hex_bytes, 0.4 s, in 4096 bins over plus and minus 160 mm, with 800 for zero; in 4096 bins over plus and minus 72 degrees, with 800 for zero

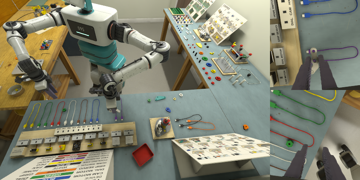R -520 686 454, 0 100 1, -36 -1 93, 37. L -112 674 340, -1 100 -1, -15 0 99, 18. Base. Camera 782, 2 81 59, 100 -2 0

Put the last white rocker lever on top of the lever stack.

69B4D5A357FF7FA99DB503765546E67FE7F346AFF3800800800
